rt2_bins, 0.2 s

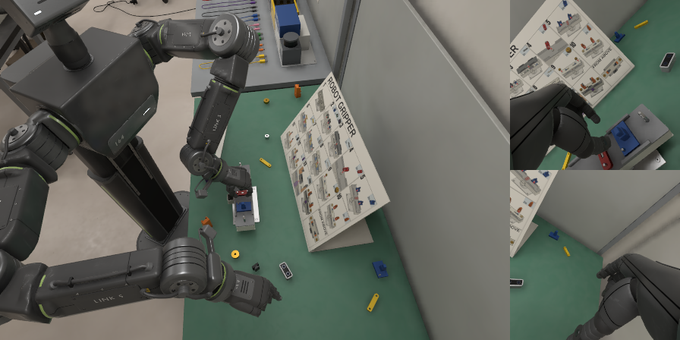R 619 -251 292, 0 0 -100, 96 26 0, 59, tips 13 -10 103, 13 87 105, 5 37 67, -8 34 55, -18 33 50. L 443 -2 159, -1 0 -100, -88 -48 1, 12, tips 13 -22 105, 13 -57 106, 6 -36 62, -8 -34 56, -18 -33 50. Base. Camera 708 -342 912, -29 48 -83, 90 43 -7

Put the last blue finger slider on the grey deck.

0 128 128 128 128 128 128 66 128 128 128 128 128 128 128 128 125 128 128 128 128 128 128 128 128 128 128 128 128 217 128 128 128 128 128 128 128 128 128 128 128 128 128 128 128 128 128 128
